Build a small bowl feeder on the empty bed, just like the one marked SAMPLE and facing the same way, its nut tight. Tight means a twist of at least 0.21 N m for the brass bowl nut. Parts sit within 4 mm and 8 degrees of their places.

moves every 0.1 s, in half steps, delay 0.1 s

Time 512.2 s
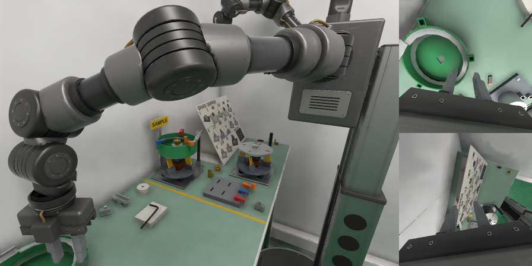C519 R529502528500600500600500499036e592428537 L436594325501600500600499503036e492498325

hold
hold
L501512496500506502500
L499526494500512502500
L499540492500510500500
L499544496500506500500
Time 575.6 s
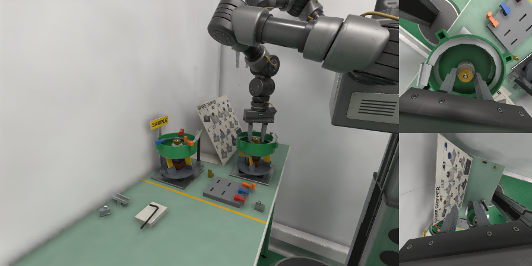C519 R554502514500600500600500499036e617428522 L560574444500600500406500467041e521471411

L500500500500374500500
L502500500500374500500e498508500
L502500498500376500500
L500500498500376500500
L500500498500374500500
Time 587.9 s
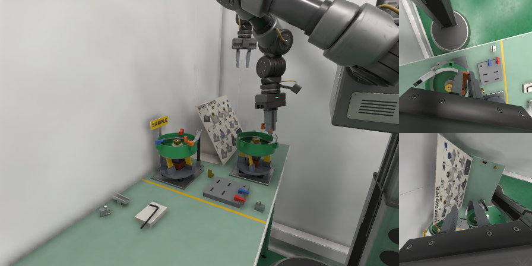C519 R554502514500600500600500499036e617428522 L569556423511598486422500437013e523451400

L540532530
L522526519498496498500
L513516510
L506508503
hold
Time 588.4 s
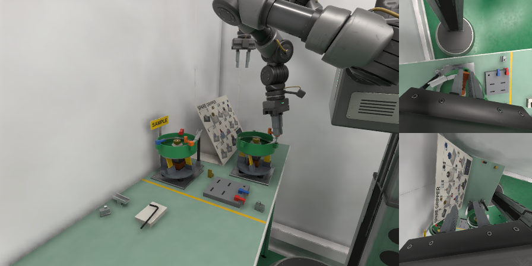C519 R554502514500600500600500499036e617428522 L576562428514598484426500433013e525457409

hold
hold
L496510497500502500500
L493518495500504498500
L495522495
L496520497
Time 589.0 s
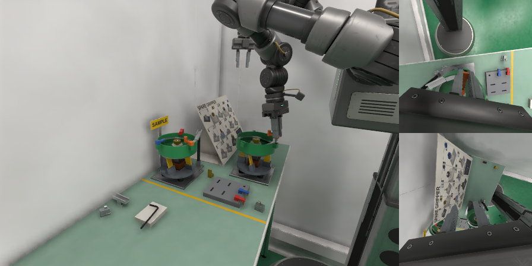C519 R554502514500600500600500499036e617428522 L575564427515598484425500434013e523460409

L500516498
L500514500
hold
hold
hold
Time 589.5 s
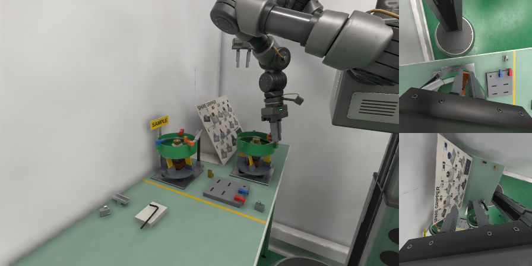C519 R554502514500600500600500499036e617428522 L575567427515598484425500434013e523463410

hold
hold
L500506500
L500510500
L500510500
hold
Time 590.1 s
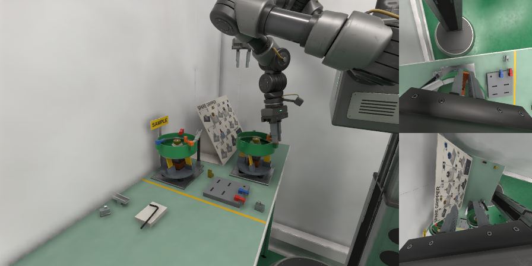C519 R554502514500600500600500499036e617428522 L575568427514598484425500434013e523464410

hold
L498504500500500500522
hold
hold
L500502500
hold
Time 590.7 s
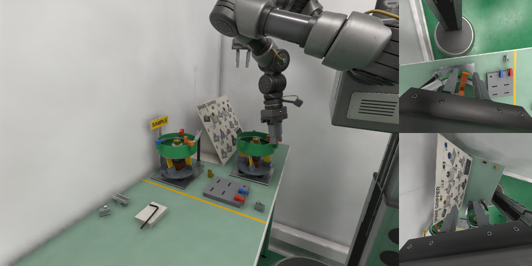C519 R554502514500600500600500499036e617428522 L574569427514598484425500434035e523464410

L502498500
L498484500500498502500
L490460499500494502500
L467436492501478506500e497434447
L436424481500456512500e489420414
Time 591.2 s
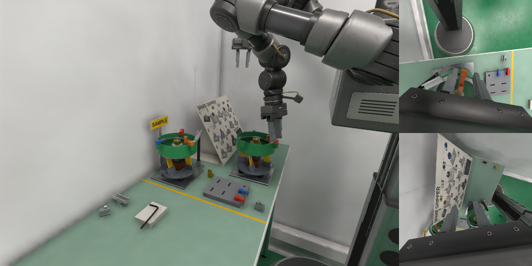C519 R554502514500600500600500499036e617428522 L572562426513598485429499430035e523458406

L409426472500434518500
L391436467501422520500
L381452468503414521500
L375474471503412521500e481480397
L368490472505408521500e480496407
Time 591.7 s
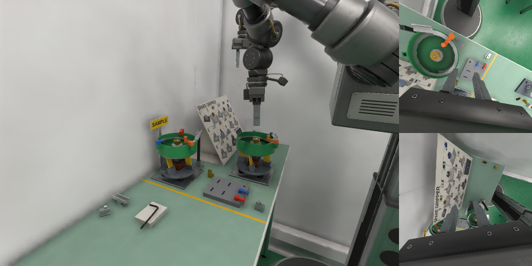C519 R554502513500600500600500499036e617428522 L543548418503600493495494400035e518445378

L366500472508406519500e481508413
L365502470512406518500
L363500466514404518500e478532410
L366498464516406516500e477544414
L370500465516406514500
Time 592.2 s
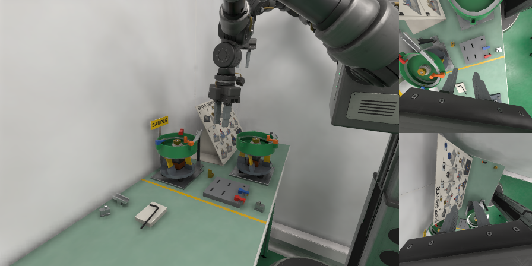C519 R554502514500600500600500499036e617428522 L513548411493600501563506423035e513451355

L367502466519406511500
L367500470521406511500
L366500472525408509500
L365502470527406508500e495532459
L365502468529408506500
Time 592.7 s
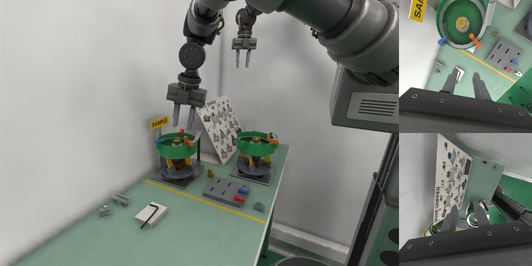C519 R554502514500600500600500499036e617428522 L480548402481598510598519495035e511460340

L367502468530408504500
L373520471530414502500
L388550477528426502500
L406586481526438503500
L423610486522450503500e481576510
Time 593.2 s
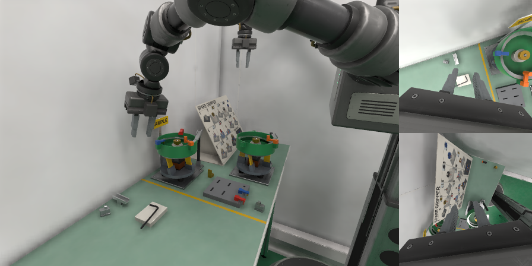C519 R554502514500600500600500499036e617428522 L452557395471594516577513562035e508473337

L439622490518462500500
L452624496514468500500
L462622497512472502500
L470616498512476502500
L476600497510482501500
